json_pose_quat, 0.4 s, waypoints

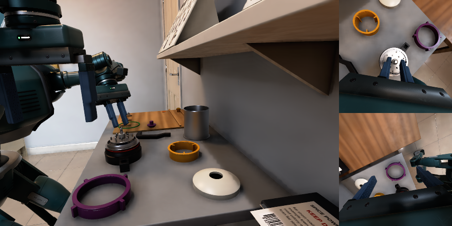R 331 -394 219, 0 0 -100, -98 21 0, 110. L 398 -108 115, 26 -42 -87, -84 -55 1, 24. Base. Camera 466 -706 286, 14 96 -25, 99 -16 -4
{"right": {"position": [0.331, -0.394, 0.219], "rotation": [0.000, -0.630, 0.777, 0.001], "gripper": 0.110}, "left": {"position": [0.398, -0.108, 0.115], "rotation": [0.126, 0.852, -0.457, 0.220], "gripper": 0.024}, "base": [0.000, 0.000, 0.000]}

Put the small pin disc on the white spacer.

{"left": {"position": [0.397, -0.036, 0.119], "rotation": [0.118, 0.945, -0.232, 0.198], "gripper": 0.065}}
